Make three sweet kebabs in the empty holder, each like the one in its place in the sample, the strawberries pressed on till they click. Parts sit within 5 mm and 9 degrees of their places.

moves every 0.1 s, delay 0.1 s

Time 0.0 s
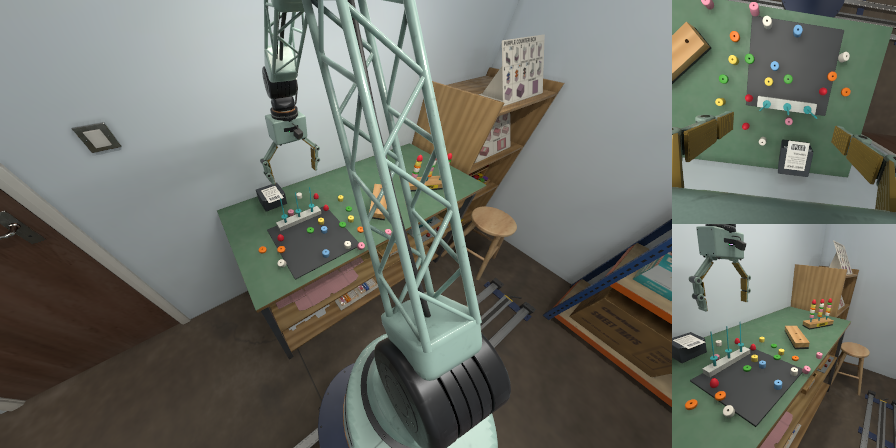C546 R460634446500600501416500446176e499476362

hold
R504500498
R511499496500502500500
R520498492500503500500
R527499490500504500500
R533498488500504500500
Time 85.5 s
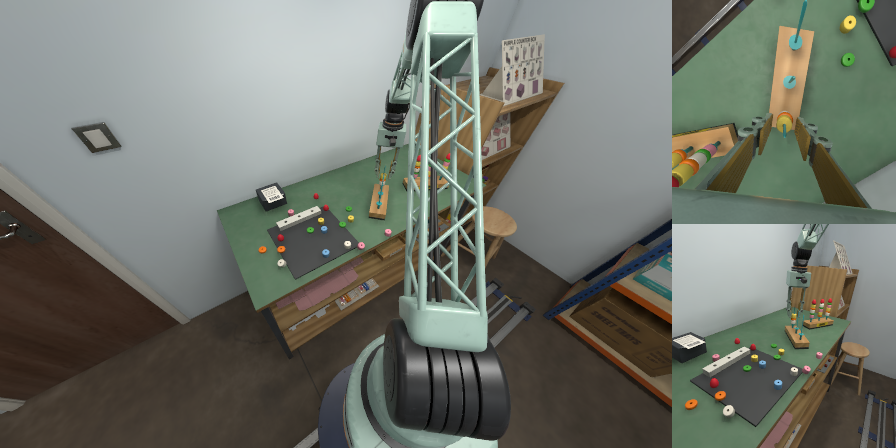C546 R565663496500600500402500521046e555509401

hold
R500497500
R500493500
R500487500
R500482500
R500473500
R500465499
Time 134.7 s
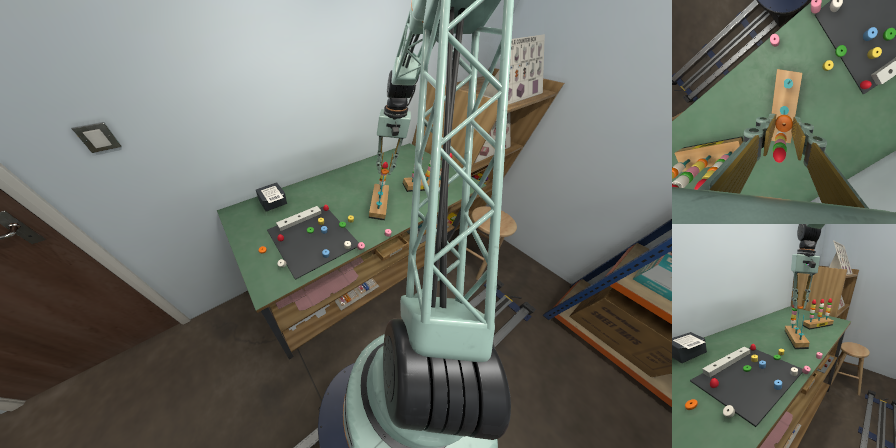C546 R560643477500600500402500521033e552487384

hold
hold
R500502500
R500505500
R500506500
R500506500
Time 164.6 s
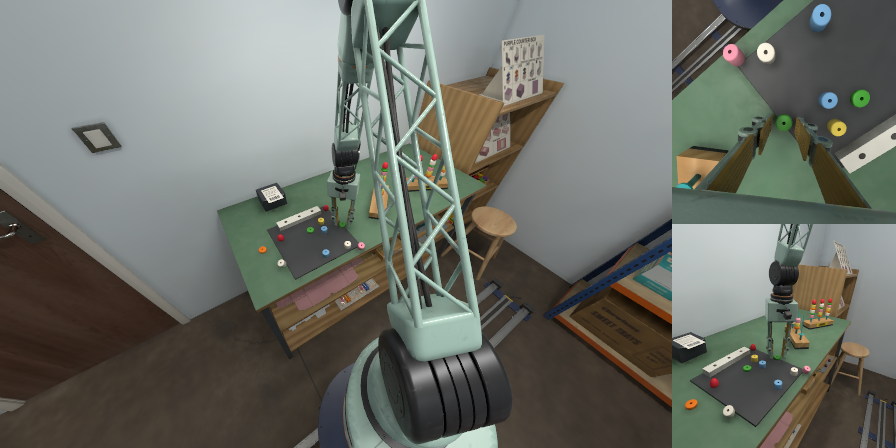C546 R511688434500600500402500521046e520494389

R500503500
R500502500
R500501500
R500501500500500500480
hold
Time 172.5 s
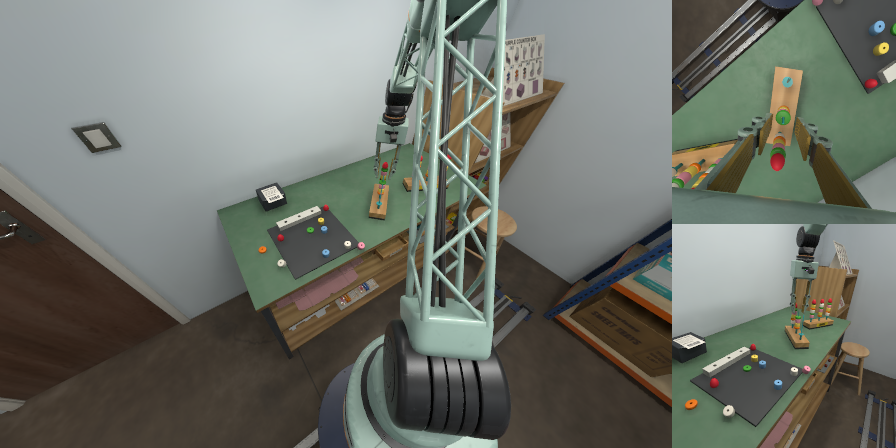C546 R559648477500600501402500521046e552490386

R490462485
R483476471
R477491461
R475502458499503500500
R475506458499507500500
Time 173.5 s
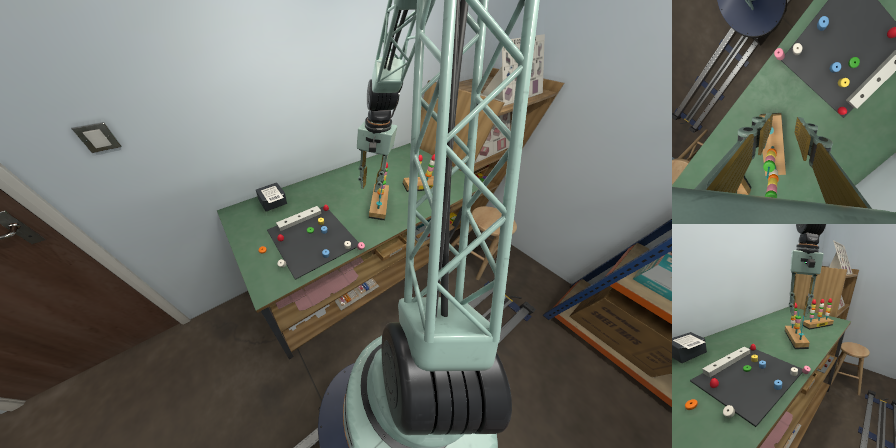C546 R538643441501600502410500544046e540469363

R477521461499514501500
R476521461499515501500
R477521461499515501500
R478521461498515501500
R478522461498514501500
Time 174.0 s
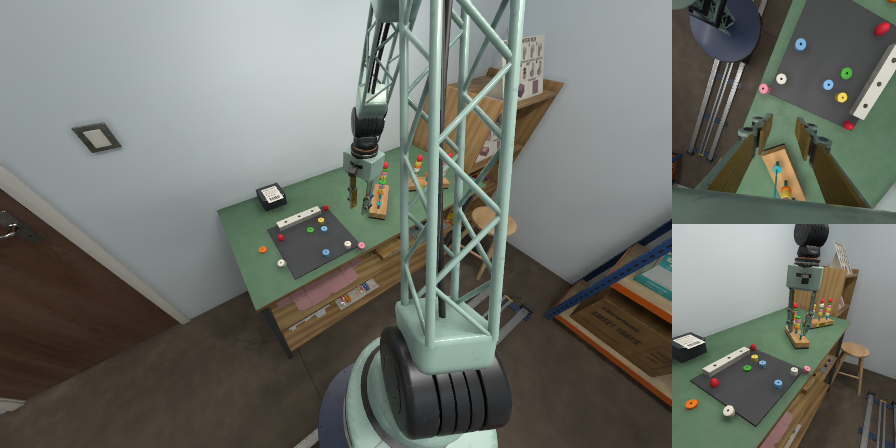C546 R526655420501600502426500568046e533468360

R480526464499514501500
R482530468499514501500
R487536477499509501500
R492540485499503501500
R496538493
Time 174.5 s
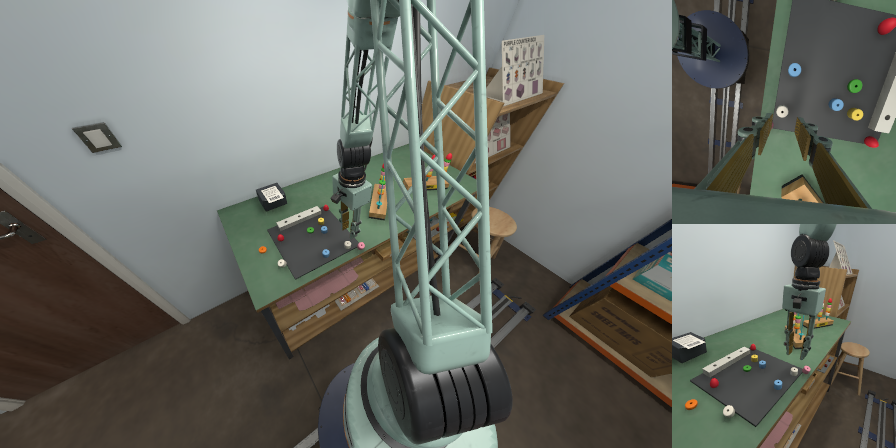C546 R517671404501600501443500582046e524473366

R499531497499500501500
R500522500
R500516501
R500508500
hold
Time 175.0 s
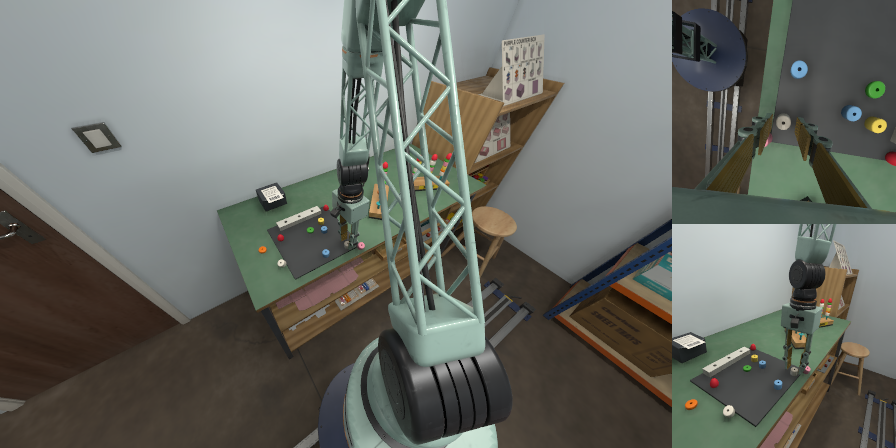C546 R516685402501600500443501582046e521484379

hold
R500504499
R500509499
R500511499
R500509499
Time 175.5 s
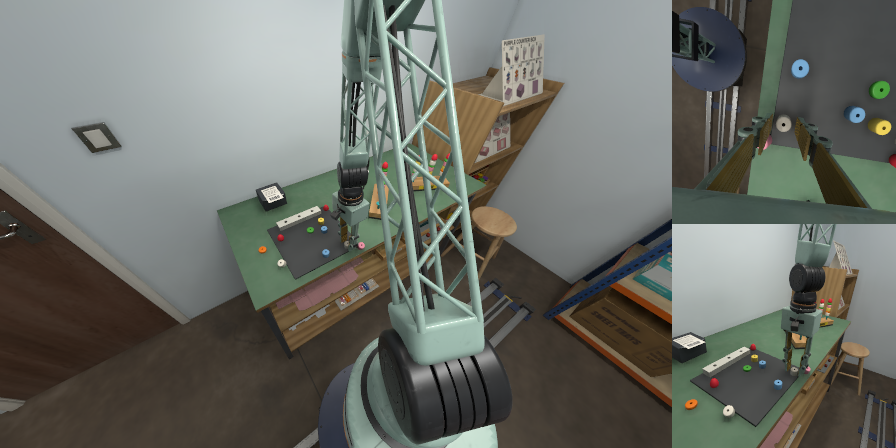C546 R516688402500600500443500582046e520486381

R500506499
R500503500
R500502500
hold
hold
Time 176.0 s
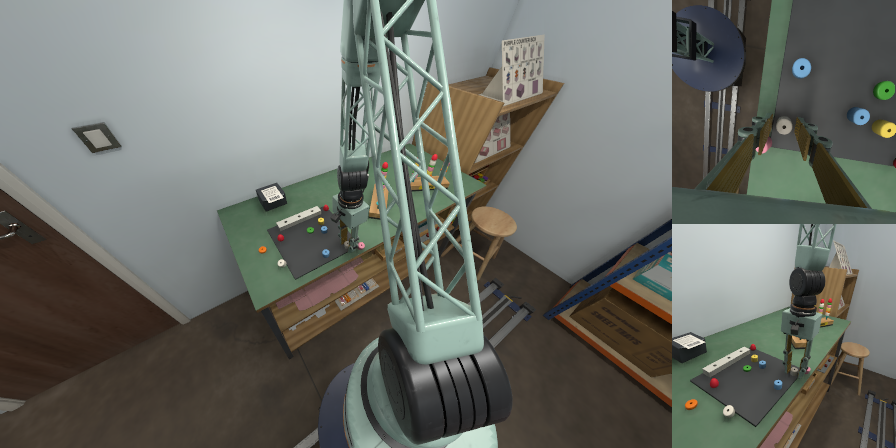C546 R516690402500600500443500582046e520488383

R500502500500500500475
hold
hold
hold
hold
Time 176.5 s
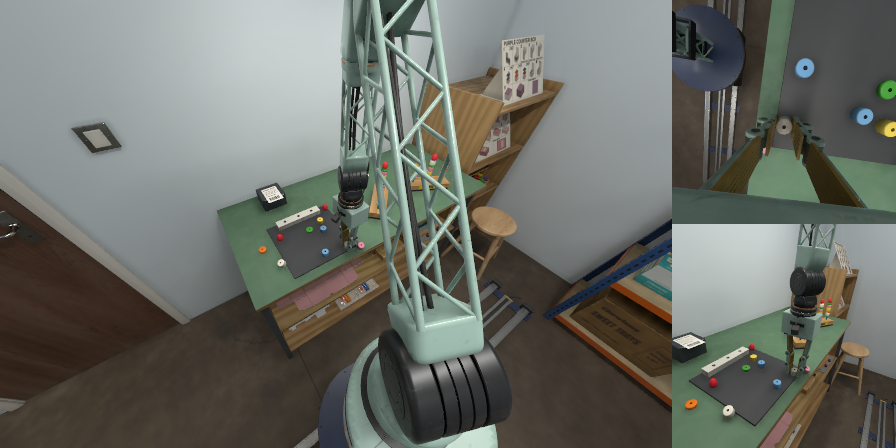C546 R516690402500600501443500582029e520488383

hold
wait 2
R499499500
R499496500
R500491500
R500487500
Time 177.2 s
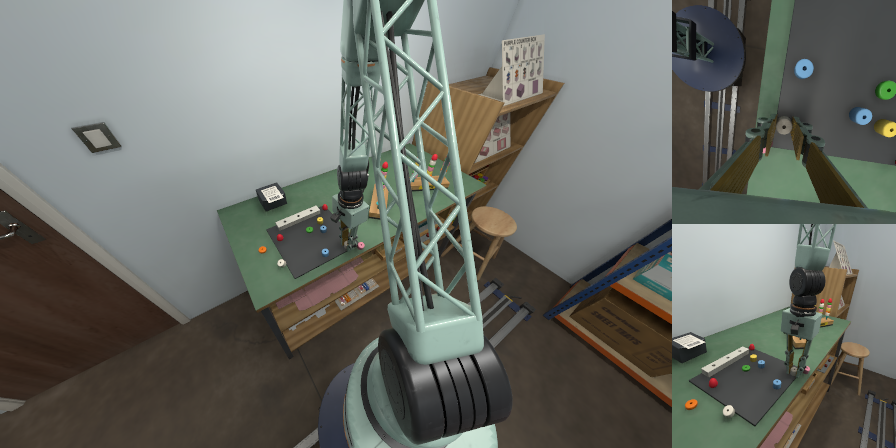C546 R516689402500600501443500582029e520488383

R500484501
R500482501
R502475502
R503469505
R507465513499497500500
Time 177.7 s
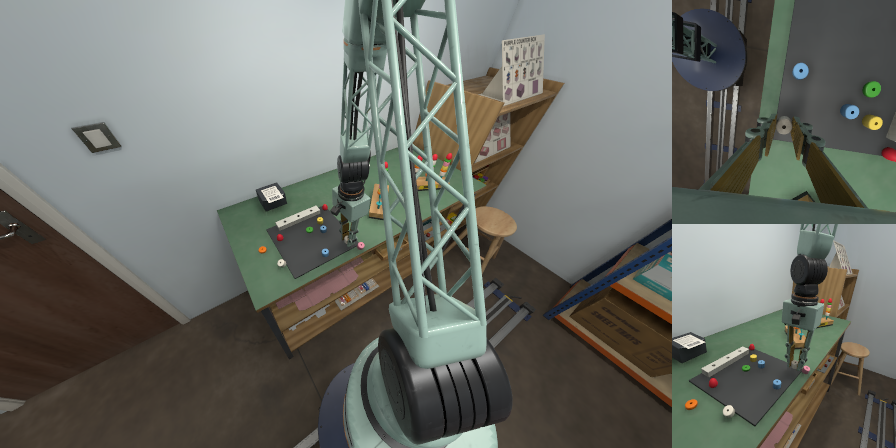C546 R517679402500600501443499582029e522480374

R510464521499494500500
R515470527499491500500
R519477532499488499500
R521481535500486499500
R522481533500486499500
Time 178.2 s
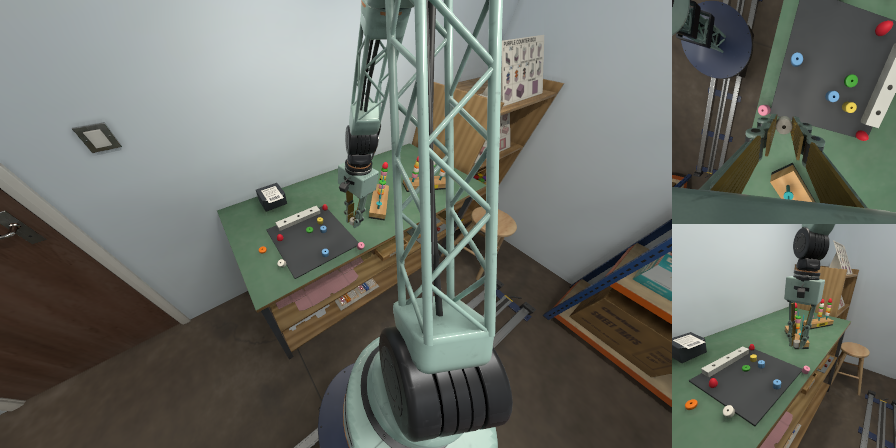C546 R523662414500600500432500574029e530471364

R523481534501486499500
R523482536501487499500
R523482536501487499500
R522482537501486499500
R522482537502486499500
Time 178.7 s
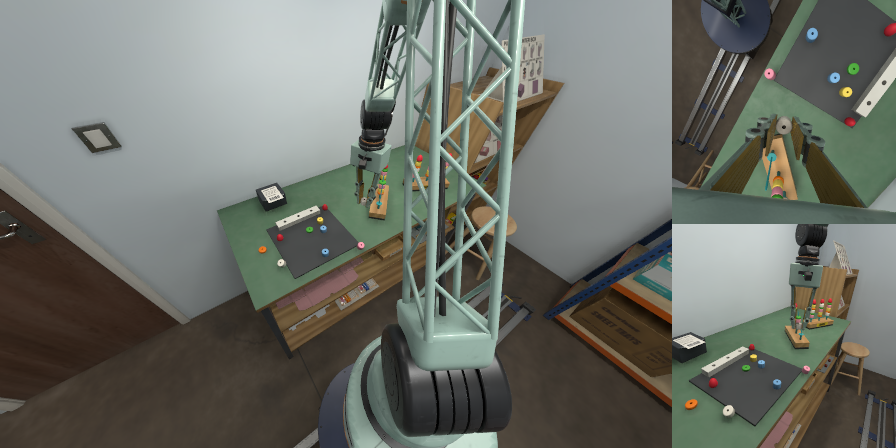C546 R534651433500600499416500554029e538471365

R523482536501486499500
R523483535501487499500
R523485537501487500500
R523488538502488499500
R523492538502491499500
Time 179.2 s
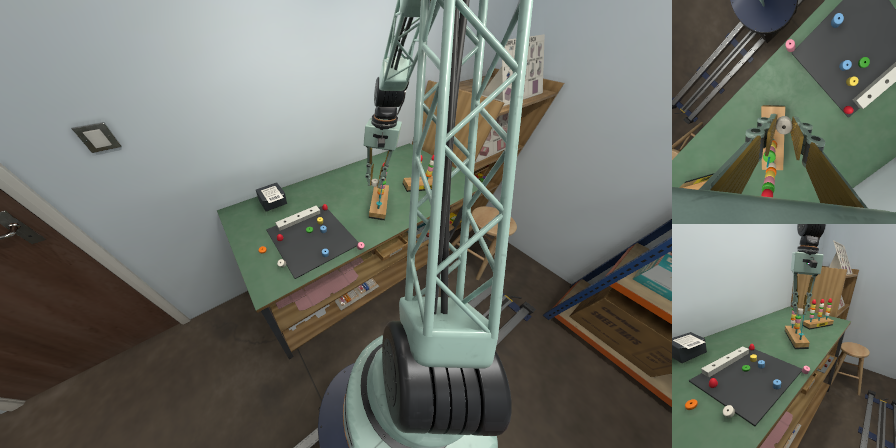C546 R547642453500600499405500530029e545474370

R523496538501495499500
R523500537
R519505532
R514509524
R508512514
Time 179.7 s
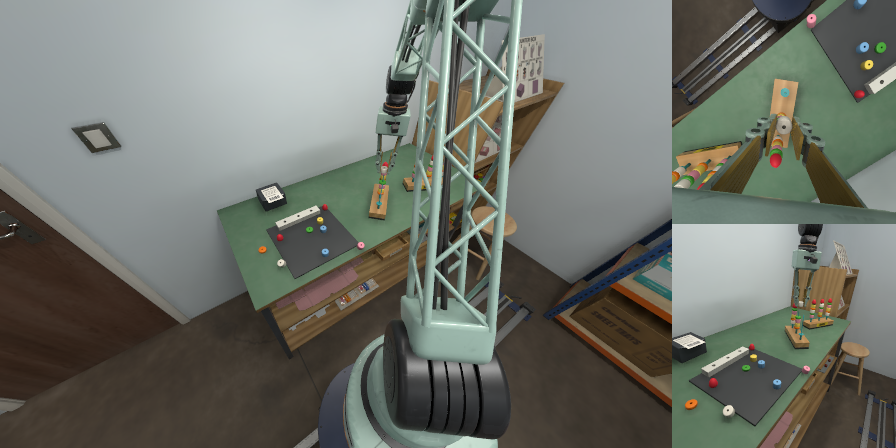C546 R558639472500600498402500521029e551484380

R502513506
R499509502
R499503500
hold
hold
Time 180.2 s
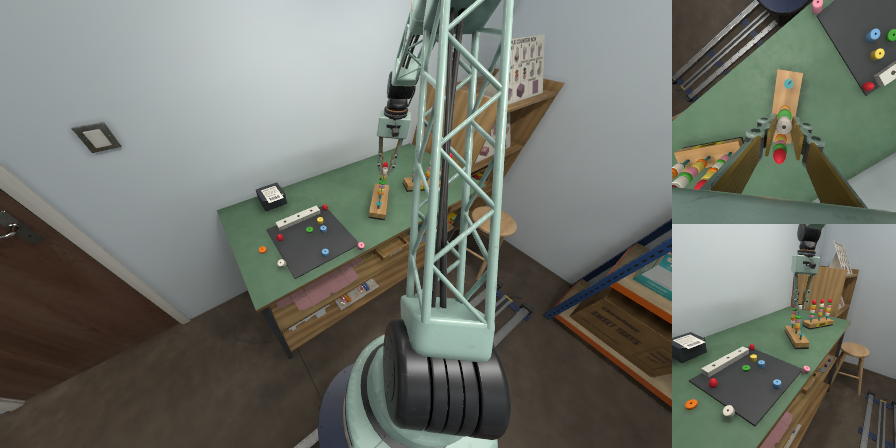C546 R560644477501600500402501521029e552487384

hold
R499502499
R498503499
R498504500
R498504500
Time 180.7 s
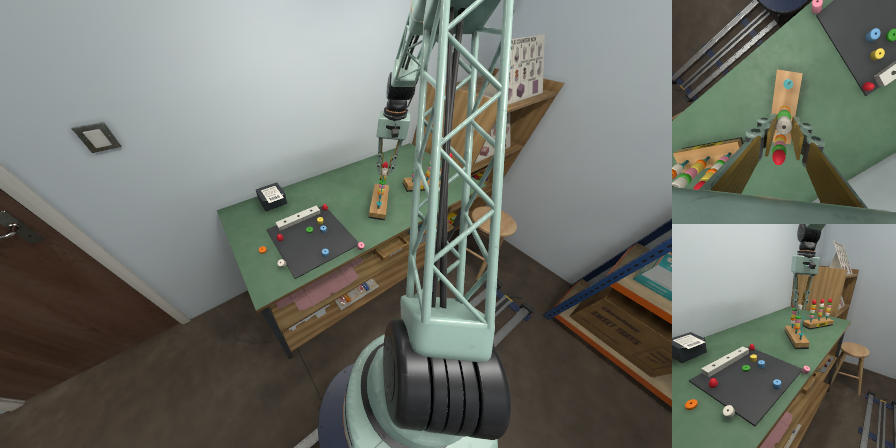C546 R560645476500600500402500521029e552487384

R499504500
R500503499
R500503500
R500503500
R500504500
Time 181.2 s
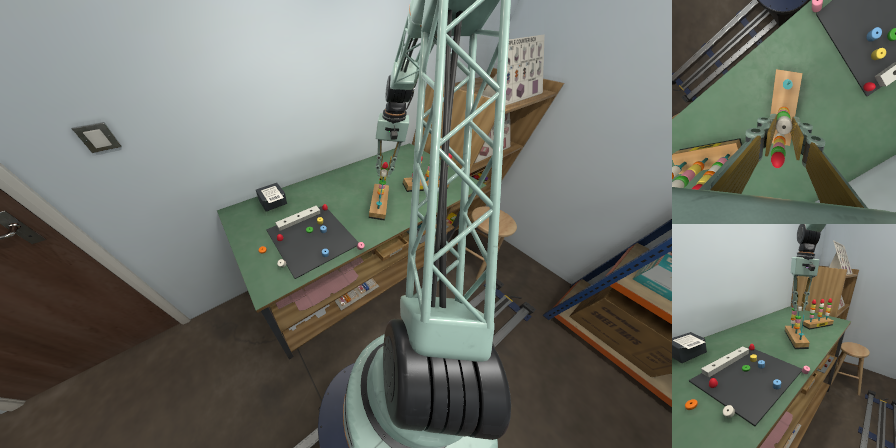C546 R559647476500600500402500521029e552488385

R500504500
R500505500501500500500
R500505500
R500503500
hold
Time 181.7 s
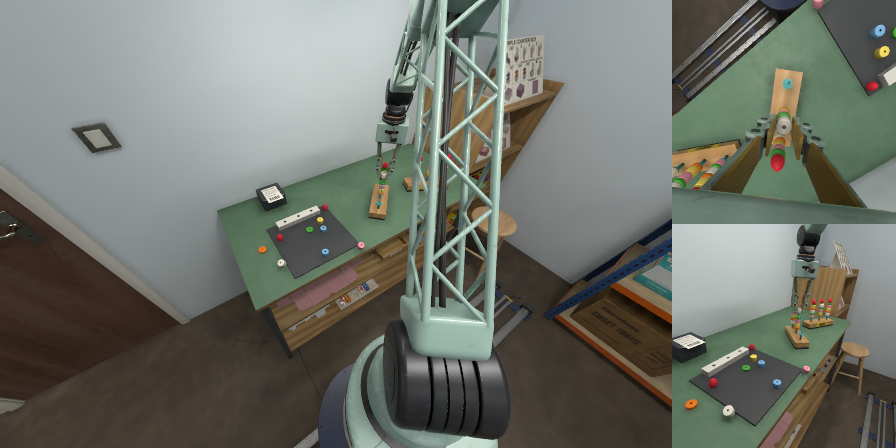C546 R559649476500600501402500521029e552489385

hold
R500507500
R500514499
R500516500
R500513500
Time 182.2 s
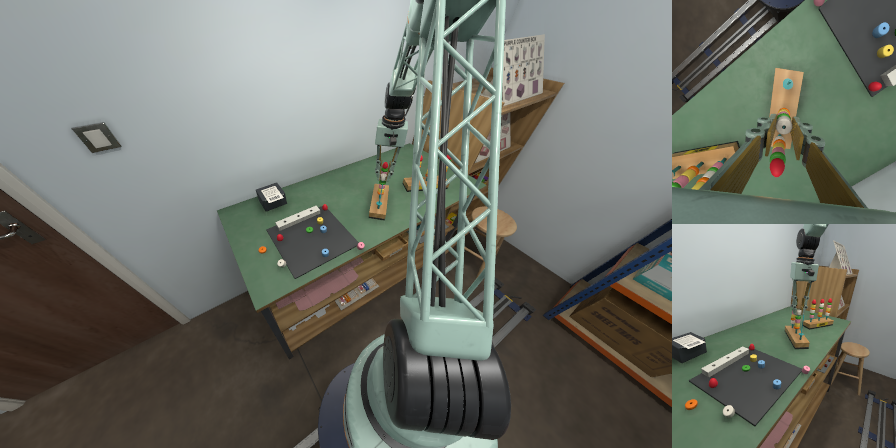C546 R559653476500600500402500521029e552490387

R500507500
R500503500500500500517
hold
hold
hold
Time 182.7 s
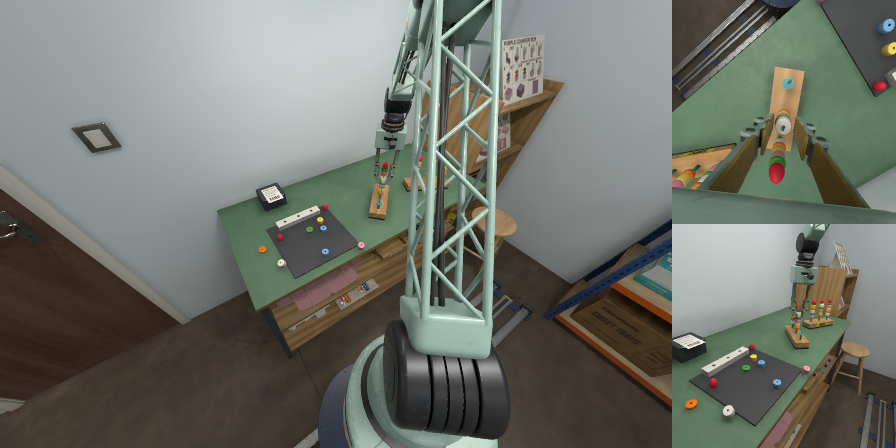C546 R559656476500600500402500521045e552492388

hold
hold
hold
hold
R501496500
R501492500
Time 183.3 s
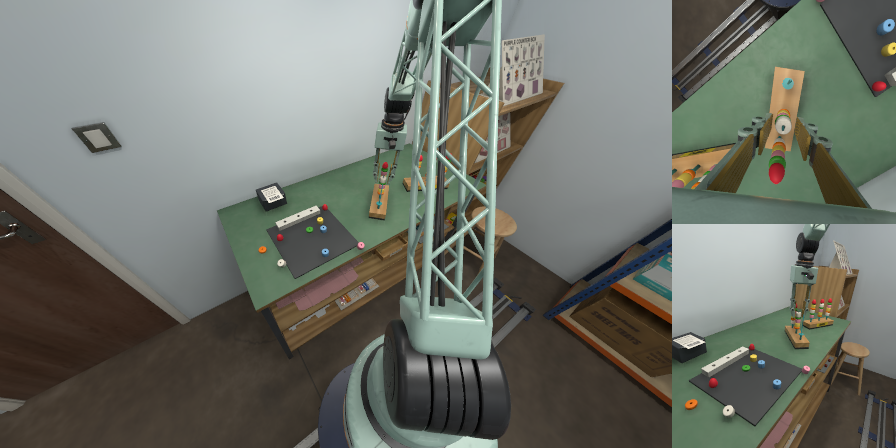C546 R560656476500600500402500521046e552492389

R500488500
R499484500
R499476500
R498469500
R491466498
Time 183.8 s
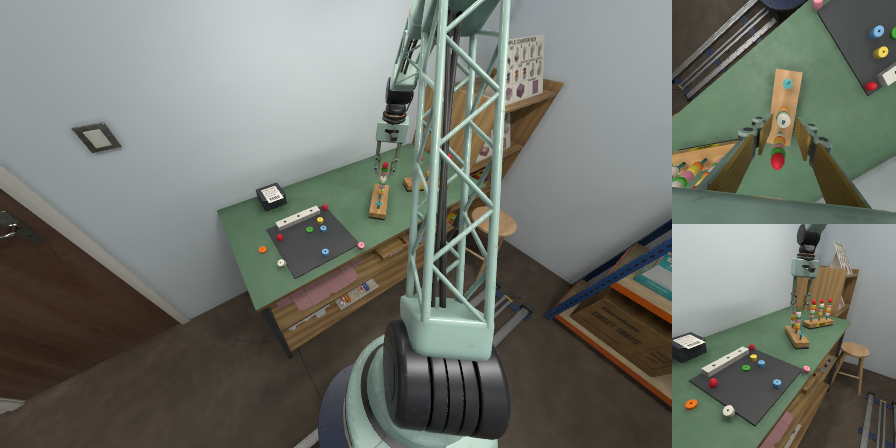C546 R559646476500600501402500521046e552488385

R482468497
R470480495
R461493494499501500500
R457502492499503500500
R457506492499507500500
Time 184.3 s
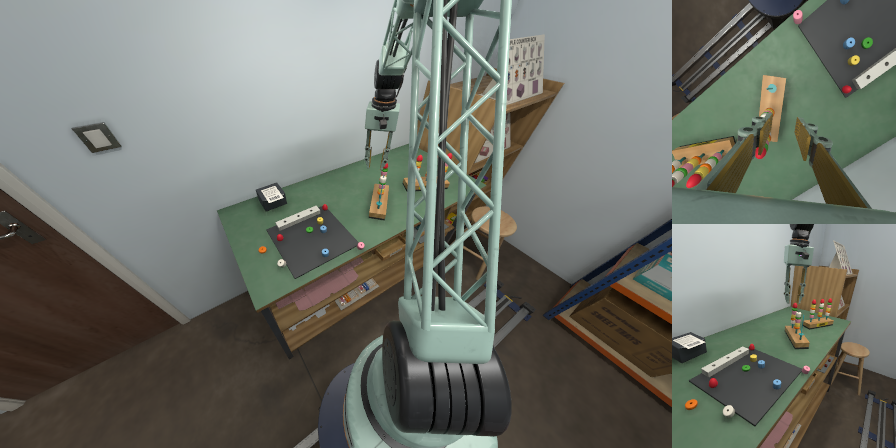C546 R545635473501600501403501522046e545481378

R459511492500511501500
R461516493500513501500
R463518493500514501500
R462520494500515501500
R463523494500515501500
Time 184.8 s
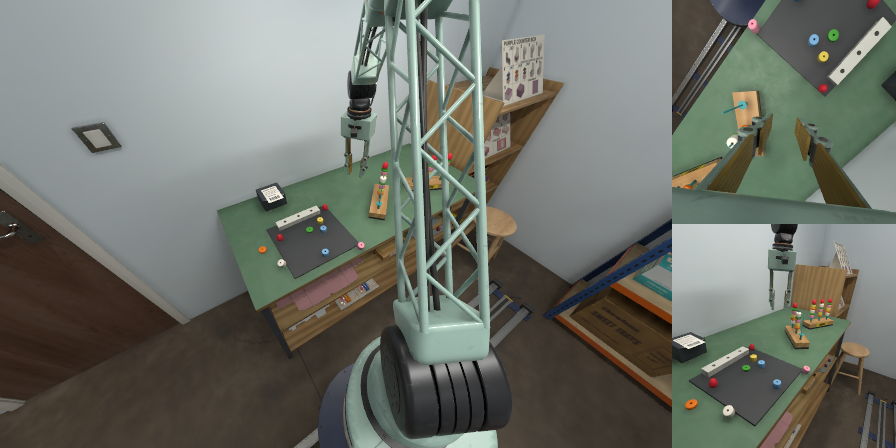C546 R523643469502600501410501544046e532482378

R464524493500515501500
R464524493500514502500
R464524494500514502500
R464524495500514501500
R464525495500515501500
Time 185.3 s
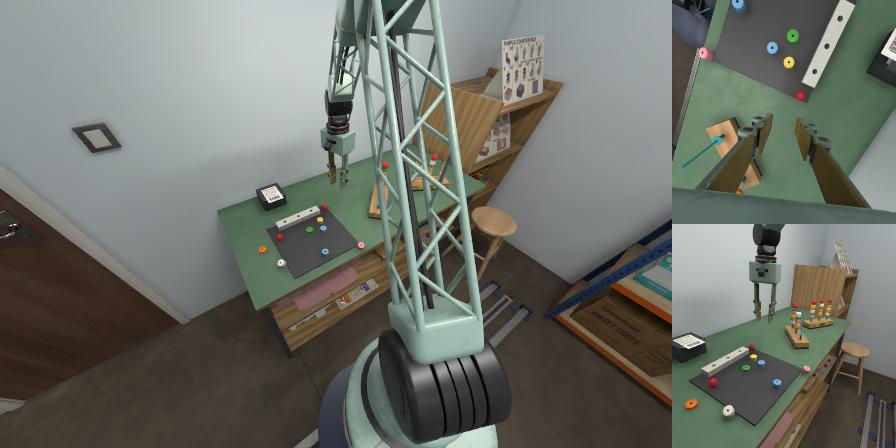C546 R504656466501600500426501567046e520488383

R469528495501515501500
R474533495501513501500
R482536496501508501500
R489538497501503502500
R496535498500501502500
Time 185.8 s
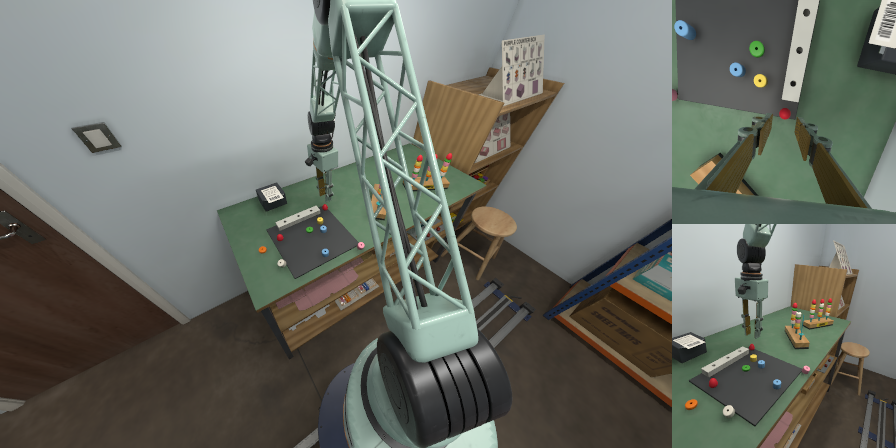C546 R490673463502600500443501582046e509497389

R500529499
R501522500
R501515500
R500508500501500500500
R500502500
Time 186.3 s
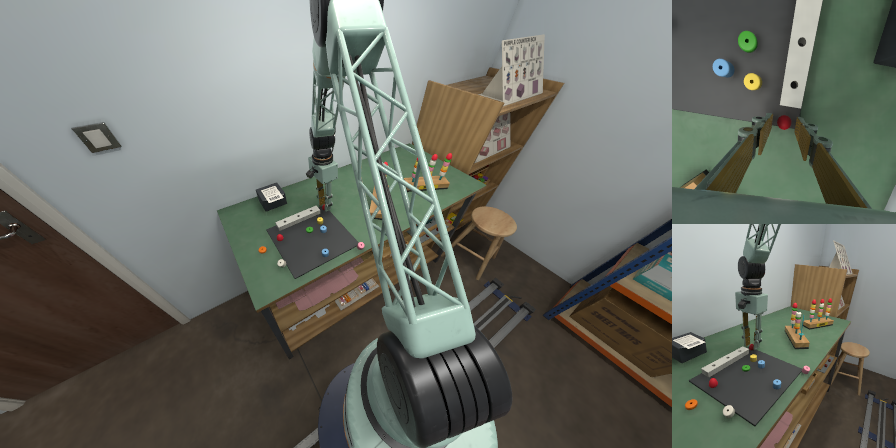C546 R489686462501600499443501582046e507506396

hold
hold
R500503500
R500507501
R500508501
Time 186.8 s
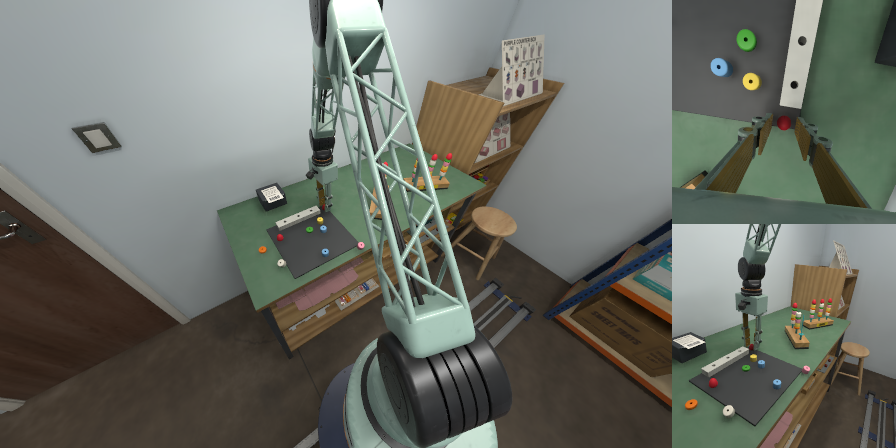C546 R489687463501600500443500582046e507506396

R500506501
R500504500
R500503500
hold
hold
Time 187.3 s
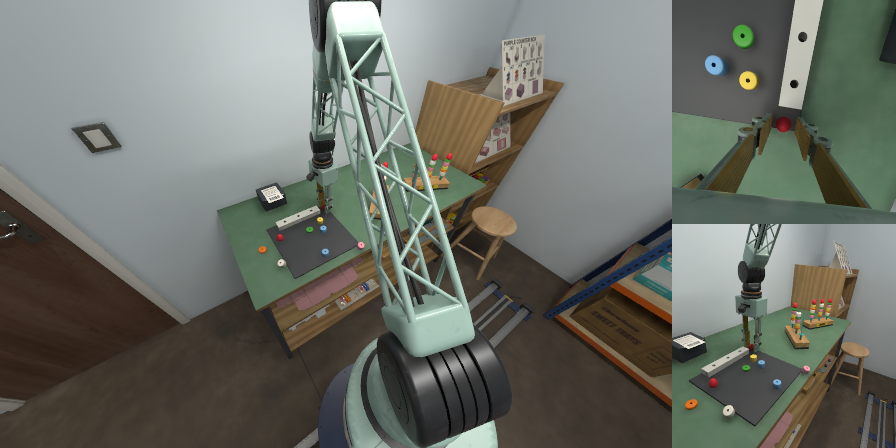C546 R489689463501600500443500582046e507509397

R500501500500500500470
hold
hold
hold
hold
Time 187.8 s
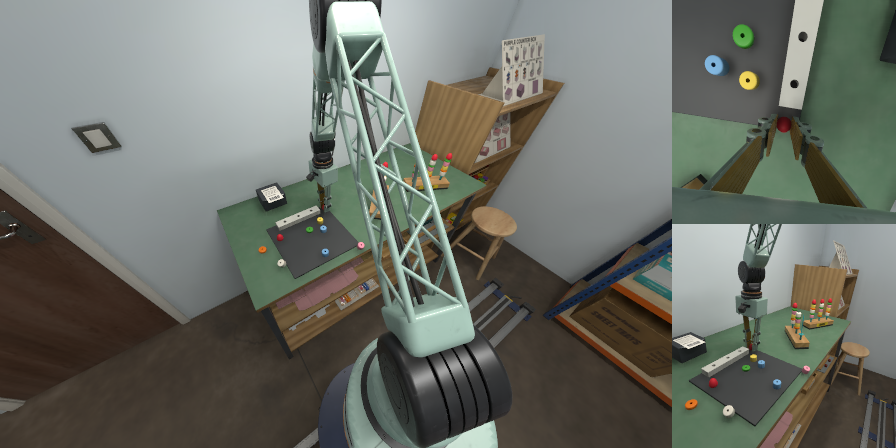C546 R489690463501600500443500582026e507509397

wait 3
R500497501
R501494501
R501490500
R500488500
R500485500
R500482500
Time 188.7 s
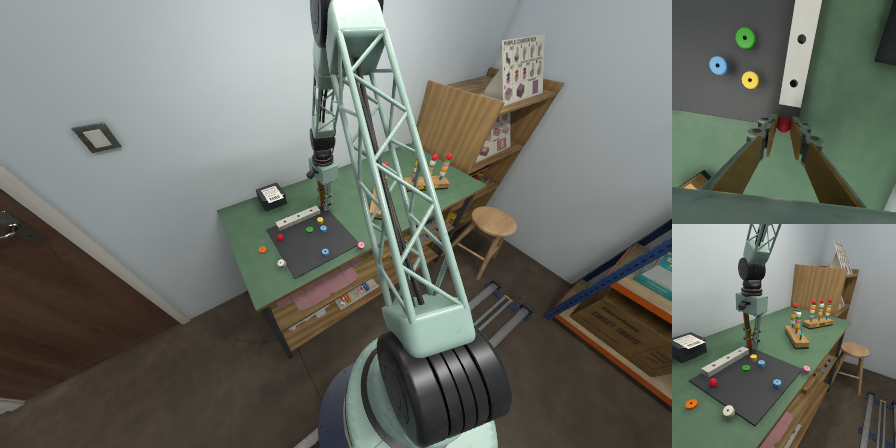C546 R489686463501600500443500582026e508506396

R501476499
R504469500499499500500
R511463502499496500500
R519462504499492500500
R527467504499488500500
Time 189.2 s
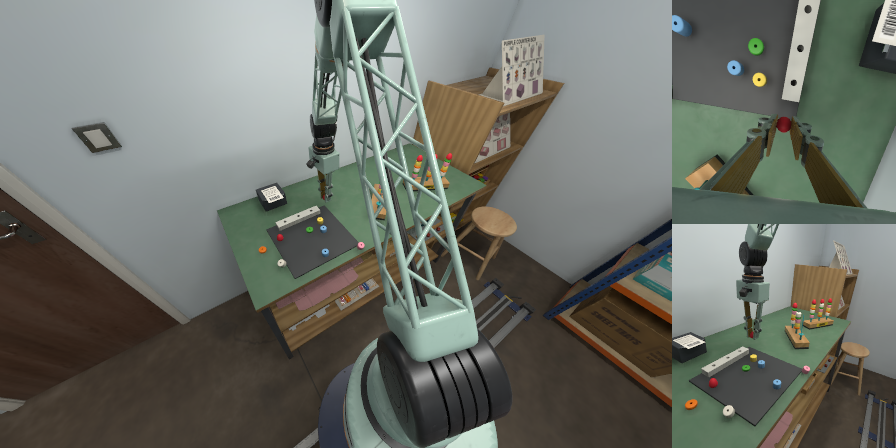C546 R492671463501600501441500581026e511497389

R533473505499486500500
R537478507499485500500
R538479508499485499500
R539480508500485499500
R539480508500485499500
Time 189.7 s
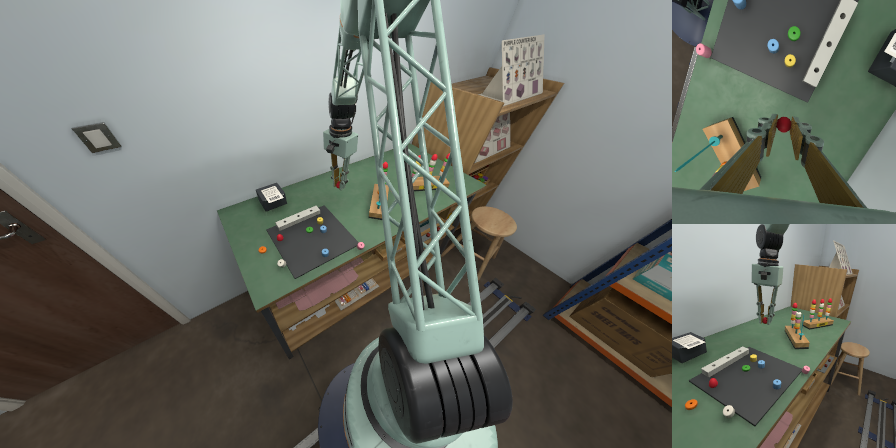C546 R509656467499600500422499562026e523489384

R539478508500485499500
R538478507500486499500
R538480507500486498500
R540481507500485498500
R541485508500486499500
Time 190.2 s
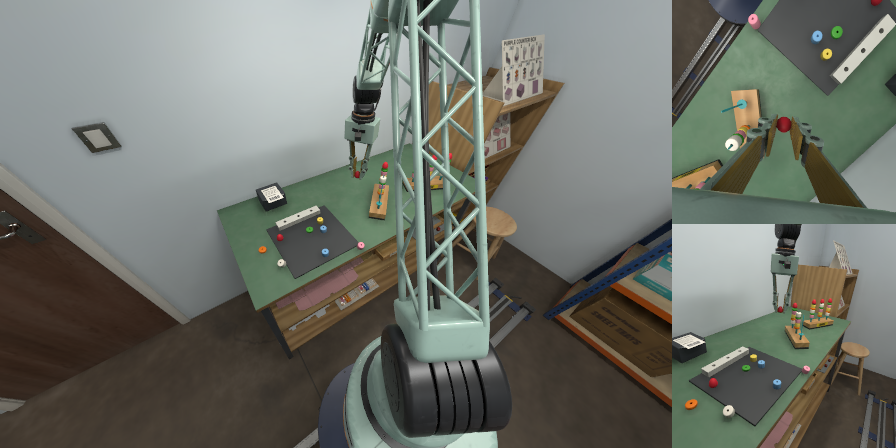C546 R530645471499600500408499538026e536484381

R543489507500488499500
R543493508500493499500
R541497508
R535503506
R526508504
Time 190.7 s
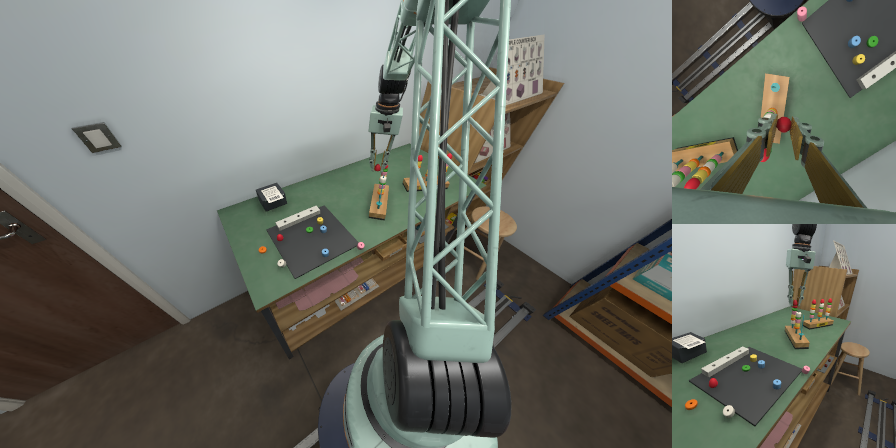C546 R553639475499600500402499521026e548484381

R515512502
R506512501
R501508500
hold
hold
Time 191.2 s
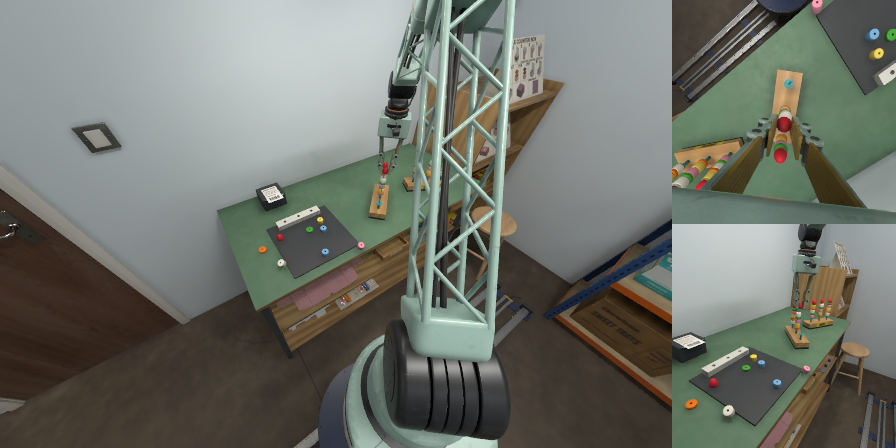C546 R561644476500600500402500522026e553487384

hold
hold
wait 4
R498501500
R497503500
R498504500
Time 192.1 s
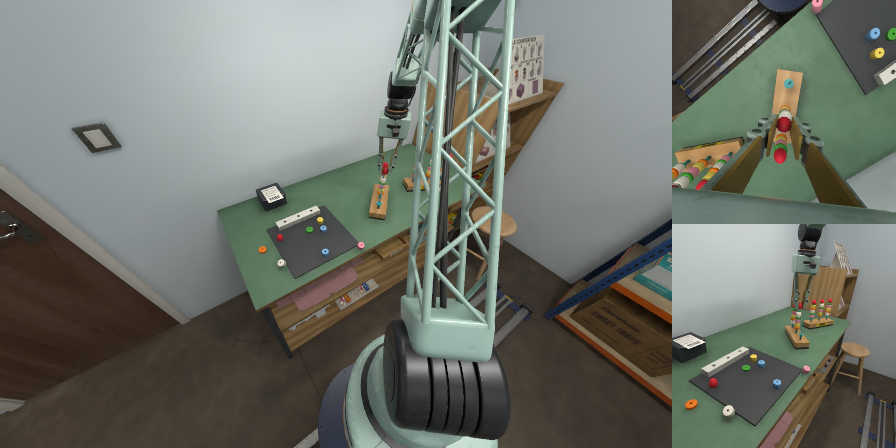C546 R560644476500600500402500522026e552487384

R499504500
R500503500
R500502500
R500502500
R500502501
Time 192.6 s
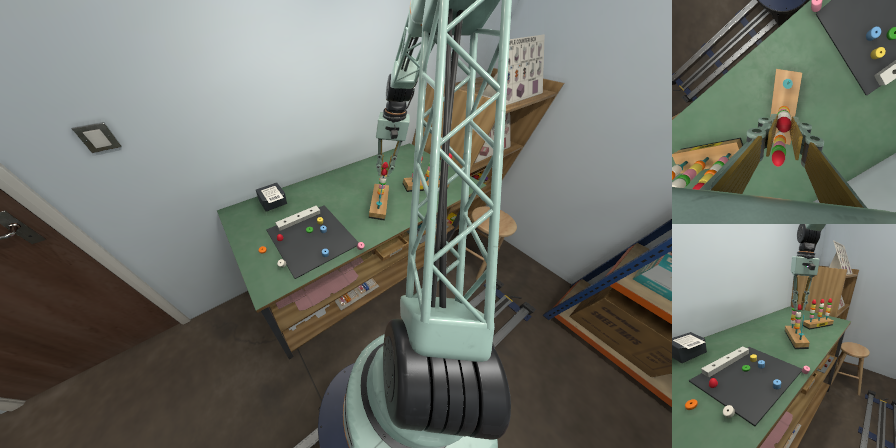C546 R560646476500600500402500522026e552488384

R500502501
R500502500
hold
R500502500
R500502500
